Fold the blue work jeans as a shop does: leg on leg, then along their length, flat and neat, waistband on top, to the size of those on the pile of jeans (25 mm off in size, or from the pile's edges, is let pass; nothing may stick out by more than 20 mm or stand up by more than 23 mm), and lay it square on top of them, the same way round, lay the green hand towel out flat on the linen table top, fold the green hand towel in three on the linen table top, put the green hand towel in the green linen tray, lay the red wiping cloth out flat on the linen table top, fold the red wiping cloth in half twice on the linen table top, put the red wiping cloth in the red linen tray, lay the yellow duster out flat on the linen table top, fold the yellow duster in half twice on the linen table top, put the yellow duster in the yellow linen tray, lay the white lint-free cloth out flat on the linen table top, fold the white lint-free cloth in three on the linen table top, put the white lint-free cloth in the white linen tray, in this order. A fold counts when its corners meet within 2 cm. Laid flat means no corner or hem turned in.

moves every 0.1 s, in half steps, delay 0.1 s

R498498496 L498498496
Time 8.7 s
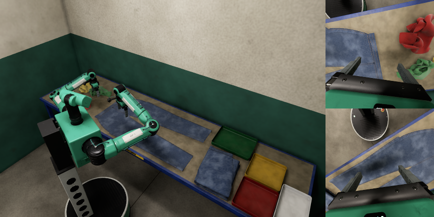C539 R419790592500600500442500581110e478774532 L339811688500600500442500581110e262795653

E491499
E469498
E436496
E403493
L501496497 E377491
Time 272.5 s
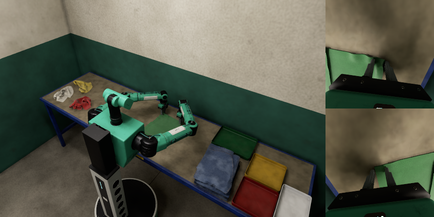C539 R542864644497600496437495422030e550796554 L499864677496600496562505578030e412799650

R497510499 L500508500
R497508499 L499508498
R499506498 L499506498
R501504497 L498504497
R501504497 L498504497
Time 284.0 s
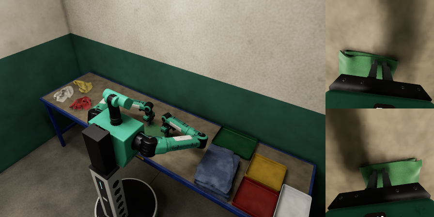C539 R507864598500600500436500424014e565801526 L467863634500600501564500577014e377804657

hold
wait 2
R494500499501502502500 L499502498
R493502500 L499504498
R494504499 L499504498
R497504499 L499502498
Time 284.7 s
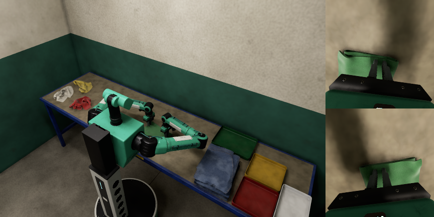C539 R507864598500600500435500424014e565801526 L467864634500600501564500577014e377804657

R497502499 L499502498
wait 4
R499500498
hold
hold
R500500500 L500500500
L501500502
R503500501 L502498503
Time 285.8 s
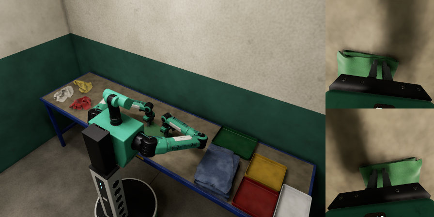C539 R506865599500600500435500424014e565802527 L467864634500600501564500577014e377804657

R504500502 L502498503
R505500504 L502500503
R504500502 L502500503
R504500502 L501500504
R506500501 L501500504
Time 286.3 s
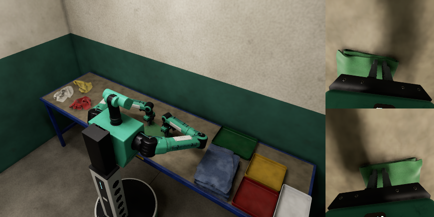C539 R507864599500600500435500424014e565802527 L468864635500600501564500577014e378804657

R507500503 L502500503
L502498503
R504498502
L500500500
R500500500 L500500500
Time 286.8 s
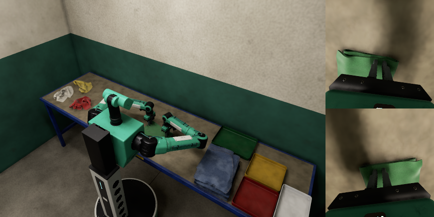C539 R509864600500600500435500424014e565801526 L468864636500600501564500577014e378804657

hold
hold
R498482497 L498480497499502498500
R495466493502498499503 L495464493501502497504
R482464478510498490500 L481464479509502492500
R467472460519500485504 L465472461519500485503
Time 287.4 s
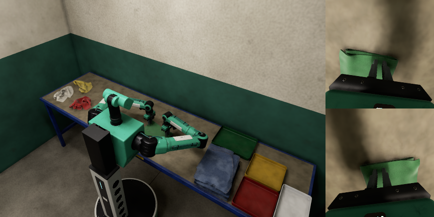C539 R508861600500600500435500424017e565800526 L468861636501600500565499576018e377803658

R458480449522500480500 L456478450522500480500
R458484446524500479504 L455482449522500480504
R459486448522500480500 L454484451522500480500
R459488448522500480500 L456488450525500480500
R460500450524500479500 L458500454525500480500
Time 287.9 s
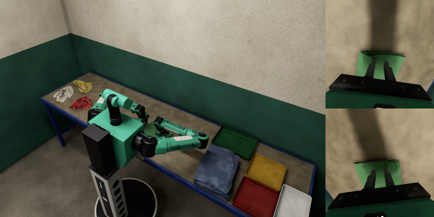C539 R498856587517596521438527426025e566800525 L457855624518596520563473573025e366803658

R462512456524500479503e478530532 L462514456524500479503
R471526464522500480500e476534529 L469528466522500480500
R479536476520500484500e476538521 L479538476519500485500
R494536492510500490500 L494536492510500490500
R506530505 L506530505
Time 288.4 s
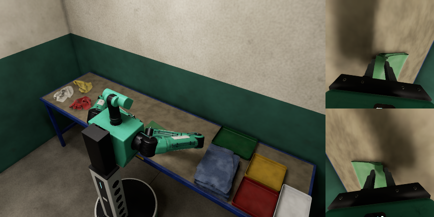C539 R490860577534585540445553435028e560808531 L448860614535585540555447565028e361811655

R507518507500500500500 L507518507
hold
hold
hold
R501500502500500500503 L501498502500500500497
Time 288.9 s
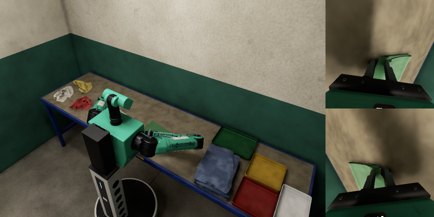C539 R491864578535584541446554436027e560810531 L449864615536584541554446564028e360813654

R502500503500500500495 L502500503500500500494
R502502506 L504500502
R502502506500500500495 L504500502500500500497
R501500504 L504500502
R502498503500500500496 L501500502502500499497e505492504
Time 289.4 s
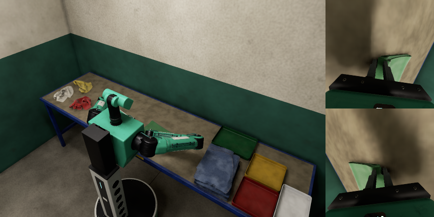C539 R491865579535584541446554436020e560810531 L450865616536584540554446564019e360813654

R501496502 L501498502e505492504
R500496500500500500496 L501496502500500500496e501496502
R500496500 L500496500
R500496500502500499497 L500496500500500500497
R501496502 L500496500
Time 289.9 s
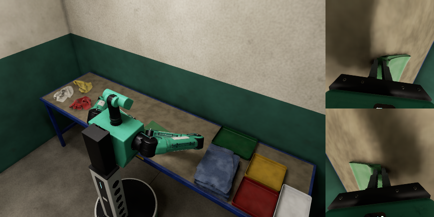C539 R492864580535584541446554436012e560809531 L451864617536584541554446564012e361812654

R501496502500500500497 L503496501500500500497
R502496499 L503496501
R502496499 L502496499500500500495
L500496500
R500496500 L500494500
